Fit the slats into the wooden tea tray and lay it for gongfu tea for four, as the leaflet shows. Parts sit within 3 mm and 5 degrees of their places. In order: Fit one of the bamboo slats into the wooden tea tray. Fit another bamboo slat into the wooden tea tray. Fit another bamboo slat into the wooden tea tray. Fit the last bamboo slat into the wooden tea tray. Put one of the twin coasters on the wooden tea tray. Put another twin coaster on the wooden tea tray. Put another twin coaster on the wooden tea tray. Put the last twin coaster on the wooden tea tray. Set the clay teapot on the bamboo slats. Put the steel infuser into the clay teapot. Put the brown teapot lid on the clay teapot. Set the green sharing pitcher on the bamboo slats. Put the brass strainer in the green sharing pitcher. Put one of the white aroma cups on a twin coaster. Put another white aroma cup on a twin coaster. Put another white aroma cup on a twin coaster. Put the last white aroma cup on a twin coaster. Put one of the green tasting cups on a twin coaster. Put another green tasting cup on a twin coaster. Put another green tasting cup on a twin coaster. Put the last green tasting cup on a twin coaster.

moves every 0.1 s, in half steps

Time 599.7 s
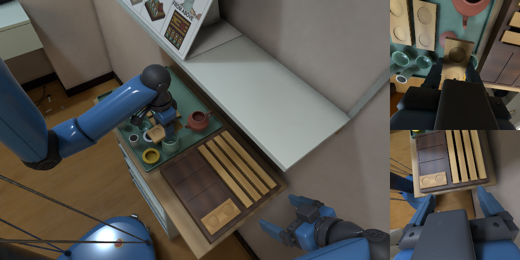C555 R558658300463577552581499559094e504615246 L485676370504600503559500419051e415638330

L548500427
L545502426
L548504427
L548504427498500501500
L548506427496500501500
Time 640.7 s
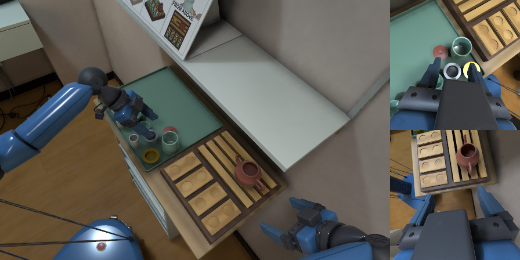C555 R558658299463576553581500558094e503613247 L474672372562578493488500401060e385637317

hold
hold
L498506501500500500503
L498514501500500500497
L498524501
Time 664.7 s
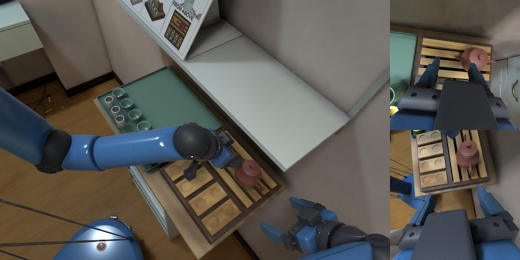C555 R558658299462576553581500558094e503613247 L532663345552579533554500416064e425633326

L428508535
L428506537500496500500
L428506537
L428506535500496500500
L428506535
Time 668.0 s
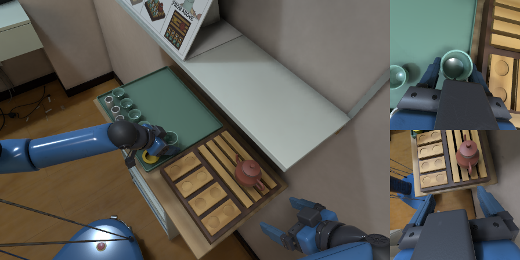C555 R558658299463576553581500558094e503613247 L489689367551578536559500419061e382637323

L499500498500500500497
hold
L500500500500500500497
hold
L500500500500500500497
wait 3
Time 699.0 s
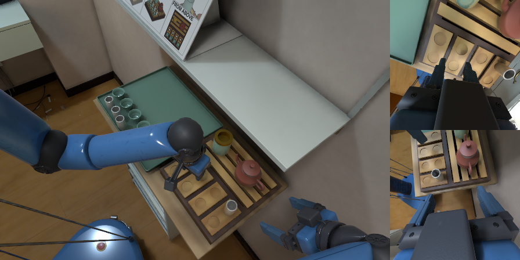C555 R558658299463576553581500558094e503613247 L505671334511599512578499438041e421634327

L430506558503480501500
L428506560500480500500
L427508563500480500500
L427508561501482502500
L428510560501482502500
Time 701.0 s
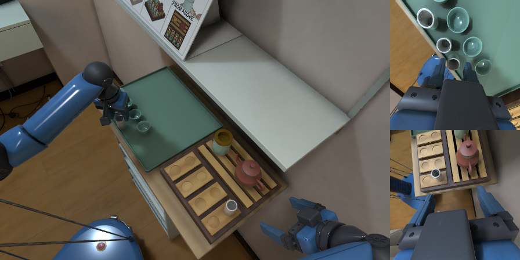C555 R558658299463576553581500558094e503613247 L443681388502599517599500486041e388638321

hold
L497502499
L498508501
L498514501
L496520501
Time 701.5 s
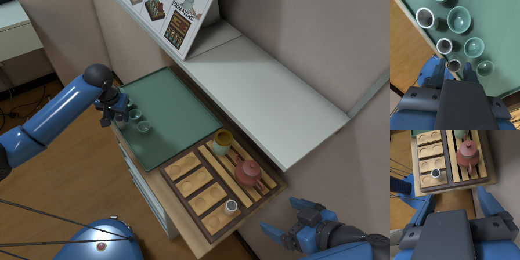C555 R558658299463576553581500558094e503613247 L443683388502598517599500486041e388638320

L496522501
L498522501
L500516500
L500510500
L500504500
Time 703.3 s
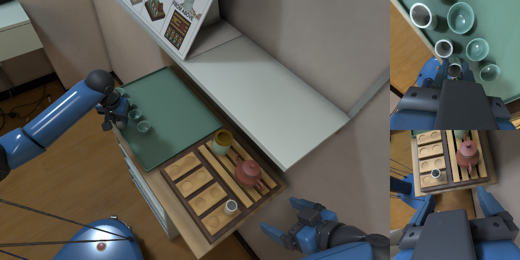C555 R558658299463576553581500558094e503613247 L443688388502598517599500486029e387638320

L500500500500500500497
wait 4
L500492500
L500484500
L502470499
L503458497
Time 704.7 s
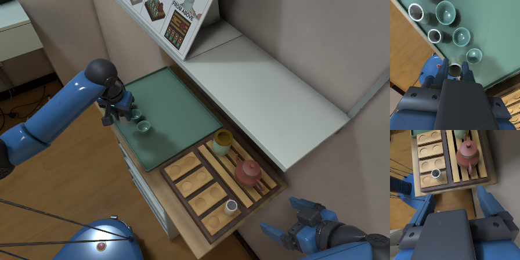C555 R558658299463576553581500558094e503613247 L451674382504598517598500479029e389638323

L567502444500518500500
L567502445498520501500
L568500447498520501500
L567500445499520498500
L565500446499520498500
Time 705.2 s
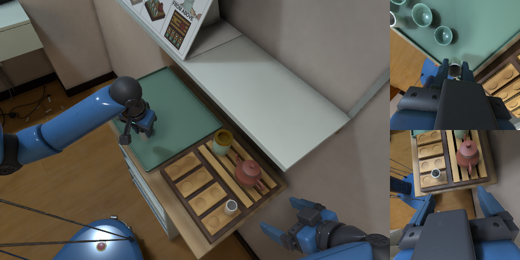C555 R558658299463576553581500558094e503613247 L469674367506598517592501461029e395638327

L564498449497520499500
L566496452497518499500
L563496451500518500500
L563496445500520500500
L567496444499520498500
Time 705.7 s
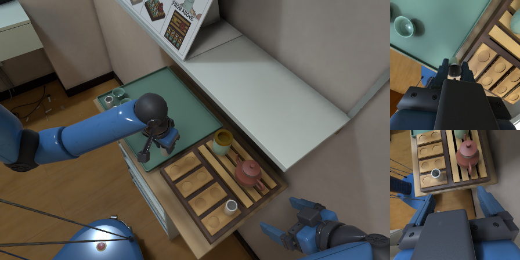C555 R558658299463576553581500558094e503613247 L487674352509598515583501445029e406637329

L567496444499520498500
L565498444497520499500
L565498446497520499500
L567498450500518500500
L565496451500518500500
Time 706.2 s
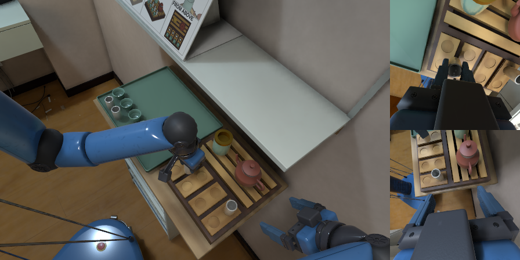C555 R558658299463576553581500558094e503613247 L506673337512598513572501431029e421634327

L564496449499520498500
L562498447499518498500
L550500456500514500500
L539502467500512500500
L528504477
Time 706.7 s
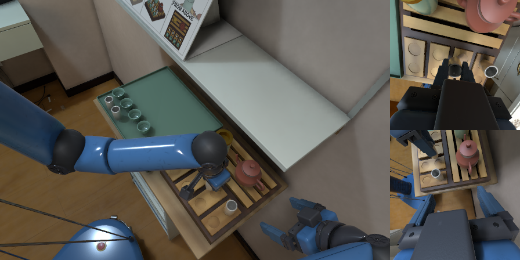C555 R558658299463576553581500558094e503613247 L521673325513598511561501420029e434628324

L518508485497504499500
L512510491
L509508495
hold
hold
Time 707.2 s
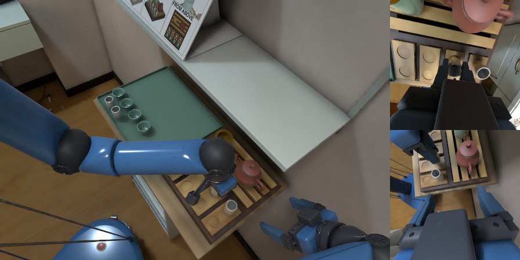C555 R558658299463576553581500558094e503613247 L525675322514599510559500419029e437627323

L500500500
hold
hold
L498502501
L499504498
L499508498
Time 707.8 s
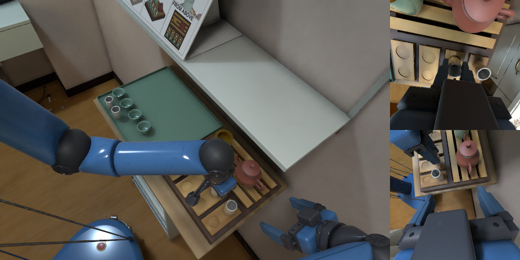C555 R558658299463576553581500558094e503613247 L525676322514599510559500419029e437627323

L501510497
L499510498
L500506500
L500504500
hold
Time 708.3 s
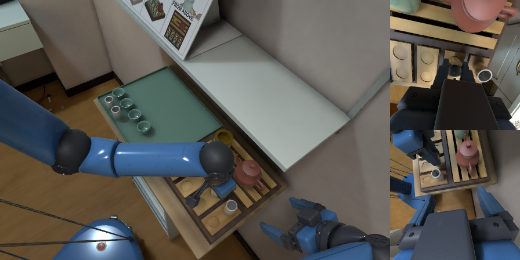C555 R558658299463576553581500558094e503613247 L525678322514599510559500419029e437627323

hold
hold
L499502503
hold
L499502503
L499502503
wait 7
L496500501
L496498501
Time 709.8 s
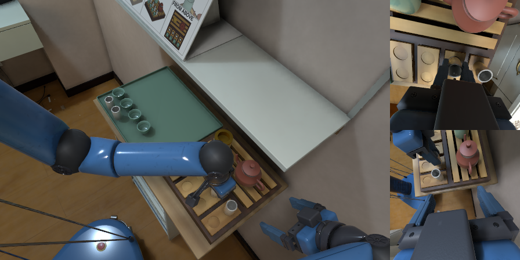C555 R558658299463576553581500558094e503613247 L524678322514599510559500419029e437627323

hold
L501496502
hold
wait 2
L500500500
L500502500
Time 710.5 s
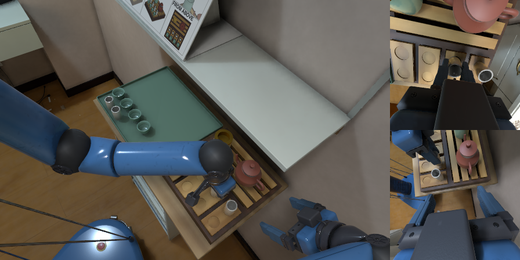C555 R558658299463576553581500558094e503613247 L524678323514599510559500419029e437627323

hold
hold
hold
L500500500500500500512
hold
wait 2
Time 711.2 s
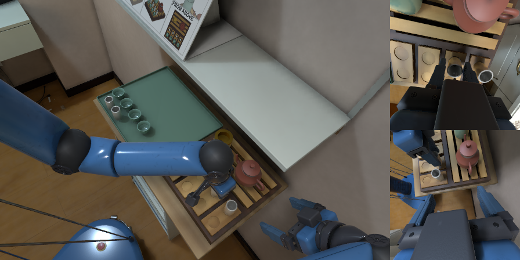C555 R558658299463576553581500558094e503613247 L524678323514599510559500419041e437627323

hold
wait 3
L499490498
L499480498
L500470500
L497464503
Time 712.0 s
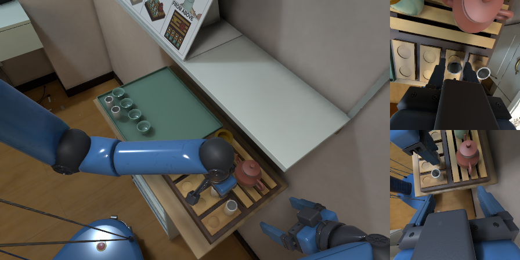C555 R558658299463576553581500558094e503613247 L525674323514599510559500419041e437627323

L487464511
L475468520
L454482536
L432498553
L425508562
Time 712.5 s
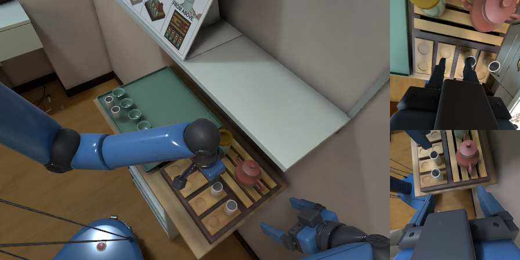C555 R558658299462576553581500558094e503613247 L515668330514598510559500419041e429631326

L427510561
L428510560
L429512562
L429510562
L427508563
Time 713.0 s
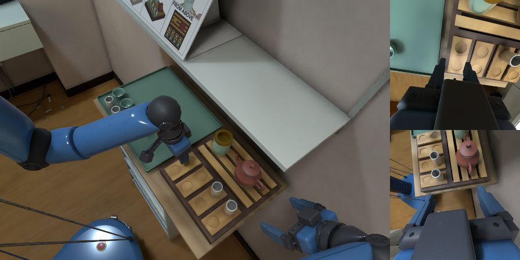C555 R558658299462576553581500558094e503613247 L495671348514599510559499419041e411636329

L428510565
L429512567
L429510567
L426508566
L425508564
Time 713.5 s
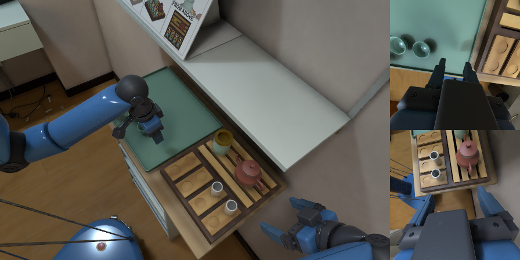C555 R558658299463576553581500558094e503613247 L474673366514599509559499419041e396638328

L427506563
L425508562
L422510561
L422506561
L424504564
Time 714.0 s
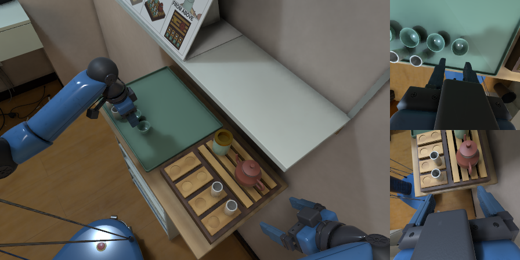C555 R558658299463576553581500558094e503613247 L455675381515598509559499419041e390638323

L429508562
L440514558
L456520544
L472522529
L484520521
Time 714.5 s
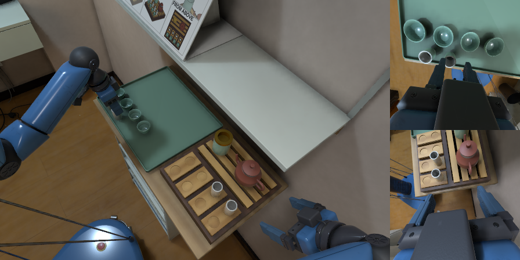C555 R558658299463576553581500558094e503613247 L439680396514599509559499419041e391638323

L491512516
L495506508
hold
hold
hold
L502504499
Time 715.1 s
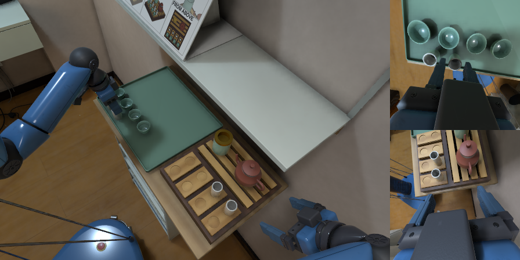C555 R558658299463576553581500558094e503613247 L437682398514599510559500419041e392638323

L502510499
L503514501500502500500
L503518501
L502520499502500499500
L499520498
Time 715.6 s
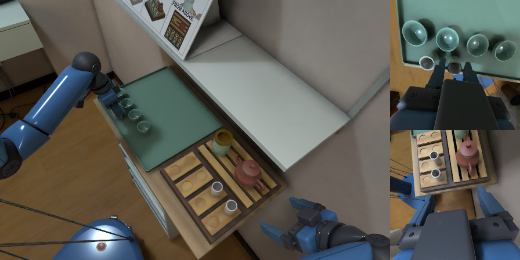C555 R558658299463576553581500558094e503613247 L438686398514598510559500419041e391638323

L497514499
L498510501
hold
hold
L500500500500502500497
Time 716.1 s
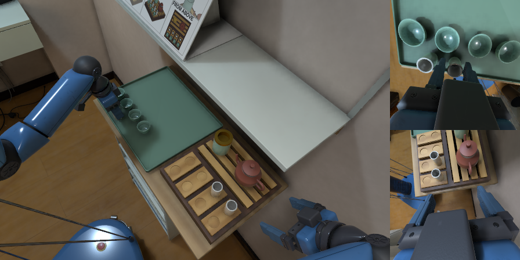C555 R558658299463576553581500558094e503613247 L438688398514598511559500419041e391638322

hold
hold
L500498500500500500497
hold
L500500500500500500497
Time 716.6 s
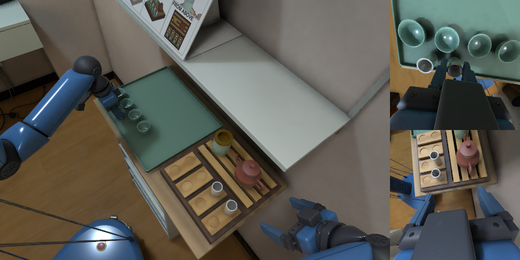C555 R558658299463576553581500558094e503613247 L438688399514598510558500418035e391638322

hold
L499500498500500500497
hold
L500498500500500500497
hold
hold
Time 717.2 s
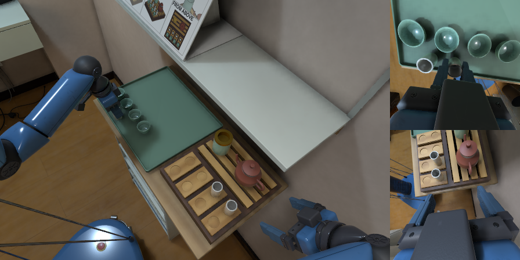C555 R558658299463576553581500558094e503613247 L438688398514598510558500418029e391638322

hold
hold
L500492500
L502482499
L502468499
L503454497
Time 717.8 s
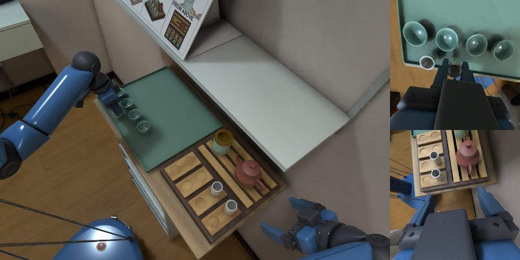C555 R558658299463576553581500558094e503613247 L438683398514598510558500419029e392638323

L511444490
L523444481
L543462465
L560484450
L566494442
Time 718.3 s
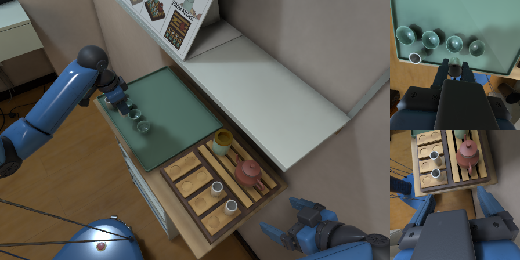C555 R558658299463576553581500558094e503613247 L449673389514598511558501419029e392638324

L565494440
L566498442
L567502445
L565502446
L564502447
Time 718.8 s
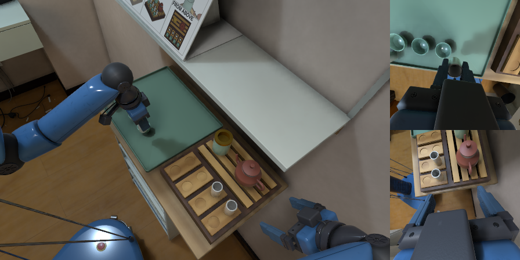C555 R558658299463576553581500558094e503613247 L467673374514598511558501419029e394638327

L565500446
L565498444
L567498445
L568502447
L568502447
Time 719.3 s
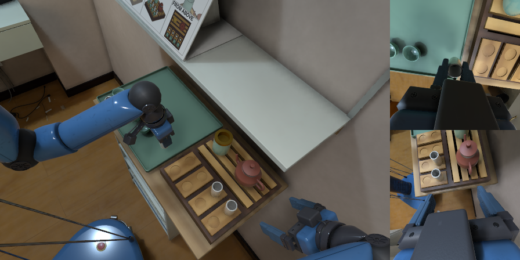C555 R558658299463576553581500558094e503613247 L484673360514598511558501419029e403638330

L568500447
L568500447
L570500447
L565502446
L562504447
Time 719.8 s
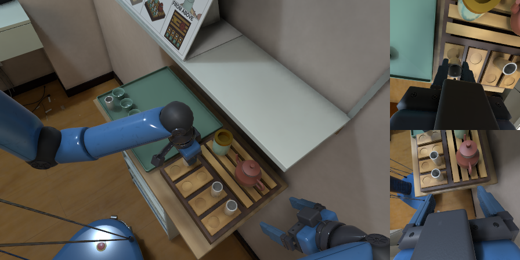C555 R558658299463576553581500558094e503613247 L505674344514598511558501419029e418635330

L552504455
L541504466
L530508476
L520510484
L513510489
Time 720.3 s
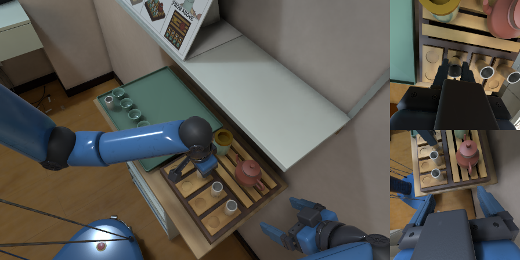C555 R558658299463576553581500558094e503613247 L514676336514598511558501419029e427632328

L507508491
L502504495
hold
hold
L498502501
L498506501
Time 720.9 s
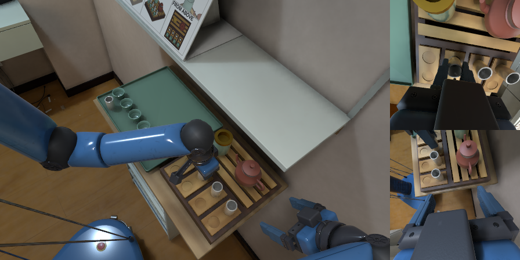C555 R558658299463576553581500558094e503613247 L515677335514598510558500418029e427632327

L496506501
L496504501
L498502501
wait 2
L499500498500500500512
hold
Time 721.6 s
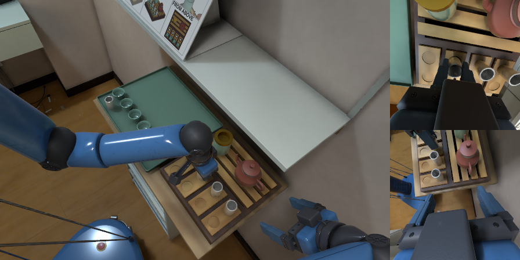C555 R558658299463576553581500558094e503613247 L514679335514598510558500418029e427632327

hold
hold
hold
hold
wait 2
L500490500
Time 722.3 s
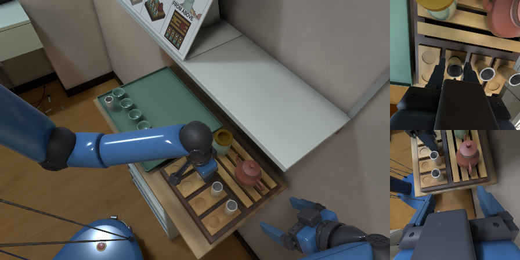C555 R558658299463576553581500558094e503613247 L514679335514598510558500418041e427632327

L498480501
L498468501
L496462501
L490462508
L477468519
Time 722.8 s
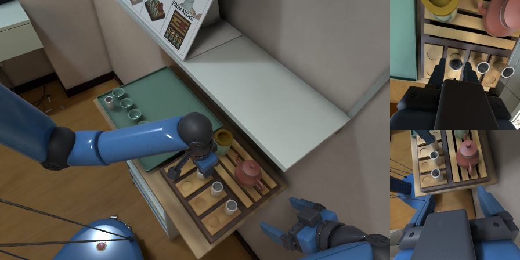C555 R558658299463576553581500558094e503613247 L513670336514598510558500418041e427632328

L454482536
L435498554
L428508560
L431510562
L431508562
